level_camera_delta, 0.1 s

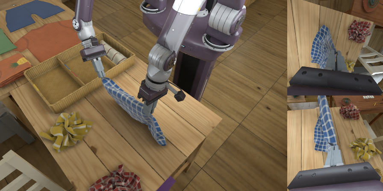R -190 622 595, 29 75 -59, -76 -20 -62, 2. L 14 584 381, -16 97 -15, -71 -22 -67, 8. Base. Camera 831, 0 79 61, 100 1 0

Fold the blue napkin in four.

R486516487500501500498 L486516487500500500497 B500500500
